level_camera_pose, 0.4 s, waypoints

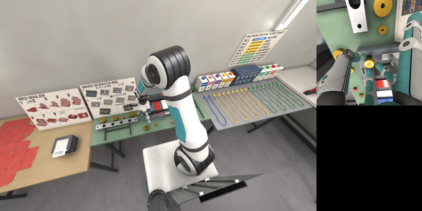R -111 760 467, 0 100 0, 75 1 66, 33, tips 0 -25 146, 112 -36 130, 14 20 147, -14 20 146, -112 -36 129. Base. Head -14 54. Camera 837, 0 81 58, 100 0 0
R472690367500600500575501566033t500500500i500500500m500500500r500500500l500500500 B500500500 E500500

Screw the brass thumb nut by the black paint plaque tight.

R472690367500600499534500594033t500501500i503499497
